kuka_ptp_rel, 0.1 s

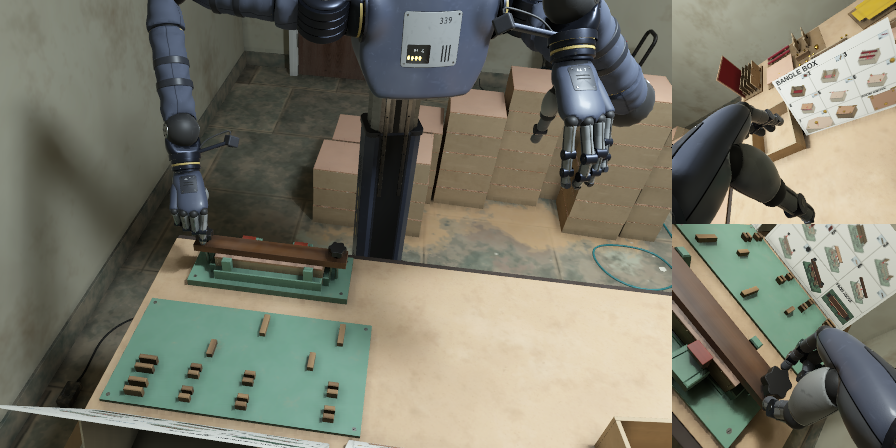R joints 68 111 -119 114 54 -5 22, 278 -507 106, 0 1 -100, 100 8 0, 24, tips 18 20 124, 14 73 125, 6 45 69, -10 42 62, -22 41 56. L joints 77 14 -44 97 40 -115 51, 576 61 463, 0 0 -100, -100 0 0, 96, tips 15 12 123, 21 -106 124, 4 -106 125, -13 -107 122, -28 -104 102. Torso joints 795. Base. Camera 1207 -366 902, -75 13 -65, 14 99 3

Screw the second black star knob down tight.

R: GRIP(24.8)
R: SET_thumb({thumb_x -7.5, thumb_y 2.1, thumb_z 0.0})
R: SET_index({index_x 7.1, index_y -1.9, index_z -0.1})
